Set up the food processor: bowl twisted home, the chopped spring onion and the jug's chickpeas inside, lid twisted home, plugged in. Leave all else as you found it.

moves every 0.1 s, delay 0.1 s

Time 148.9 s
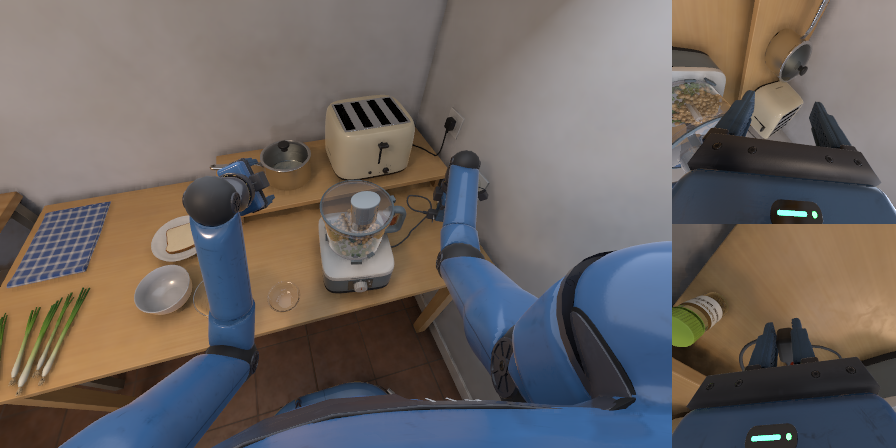C552 R592680397500600501476501403023e569627320 L457608366504558581462426555078e451642278

R495499487499516500500
R495499487500516500500
R496500487500516500500
R496500487500516500500
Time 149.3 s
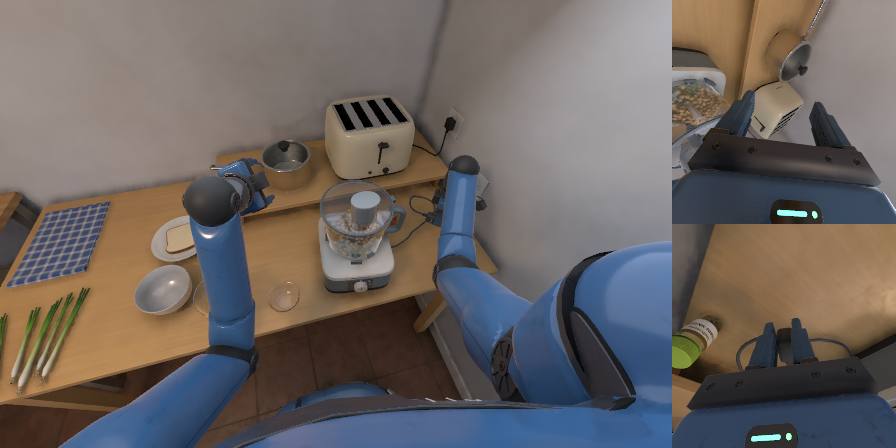C552 R590680391501600501452501412023e567632316 L457608366504558581462426555078e451642277

R496501488500516500500
R495502487500516500500
R494502488500517500500
R493503488500517500500
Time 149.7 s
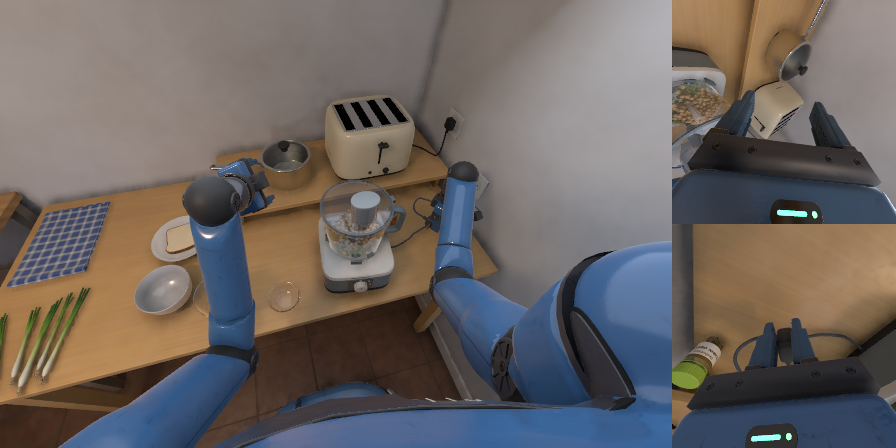C552 R588681385501600501432502427023e566637311 L457608366504558581462426555078e451642278

R493503487500516501500
R493503487500516501500
R493503487500516500500
R493502488500516500500
